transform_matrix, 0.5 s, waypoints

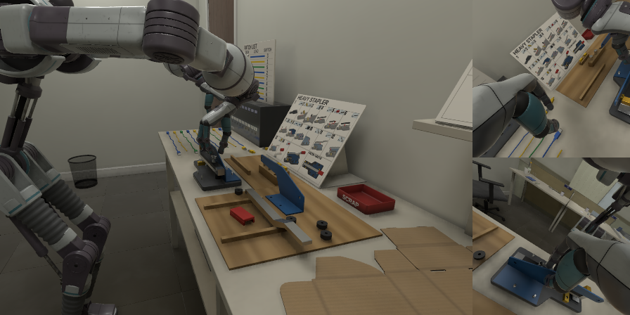R 605 -133 102, -3 -7 -100, -97 -24 4, 17, tips 21 39 153, 30 76 155, 6 76 155. L 640 150 157, 0 0 -100, -97 26 0, 13, tips 22 -35 153, 23 -82 155, 8 -54 93. Camera 534 -1143 385, 14 95 -30, 99 -14 0
right matrix: 0.242 -0.970 -0.026 0.605 -0.968 -0.239 -0.072 -0.133 0.063 0.043 -0.997 0.102; gripper: 0.017; thumb: 0.021 0.039 0.153; index: 0.030 0.076 0.155; middle: 0.006 0.076 0.155
left matrix: -0.261 -0.965 -0.002 0.640 -0.965 0.261 0.002 0.150 -0.001 0.002 -1.000 0.157; gripper: 0.013; thumb: 0.022 -0.035 0.153; index: 0.023 -0.082 0.155; middle: 0.008 -0.054 0.093

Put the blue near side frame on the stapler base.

right matrix: 0.190 -0.981 -0.028 0.609 -0.980 -0.188 -0.060 -0.136 0.054 0.039 -0.998 0.136; gripper: 0.021; thumb: 0.021 0.037 0.153; index: 0.030 0.079 0.155; middle: 0.006 0.079 0.155
